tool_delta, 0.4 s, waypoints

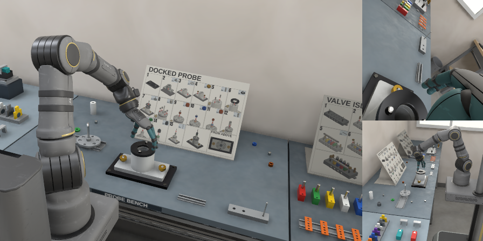R -68 615 951, 3 100 2, 79 -1 -61, 81, tips 12 -11 103, 20 89 104, 5 90 105. Base. Camera 1592, 5 48 87, 100 -9 0

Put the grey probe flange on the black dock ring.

R495434497501500478478t500515501i500482501m500485500 B500500500
